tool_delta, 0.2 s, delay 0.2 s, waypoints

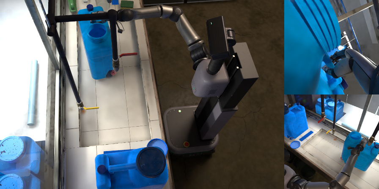R -230 1260 1126, -74 67 8, -68 -72 -16, 18, tips 14 26 103, 19 54 104, 3 58 105, -10 57 102. Camera 1566, 4 89 46, 100 -4 0

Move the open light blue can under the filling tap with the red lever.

R506516480500502501484t502525490i499486495m500490497r501494499
